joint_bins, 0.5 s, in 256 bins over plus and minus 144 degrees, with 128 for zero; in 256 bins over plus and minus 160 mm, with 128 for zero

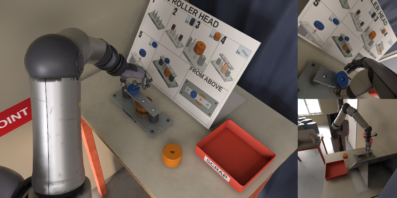R joints 148 -10 10 98 -48 -45 104, 541 -133 87, 1 0 -100, 56 -83 0, 46, tips 13 10 104, 20 69 106, 5 69 105, -8 34 56. Torso joints 664. Base. Camera -60 -356 747, 64 19 -75, 28 -96 0

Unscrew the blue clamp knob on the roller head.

111 129 126 98 144 92 157 145 128 128 128 128 128 128 128 128 128 128 128 128 129 128 128 128
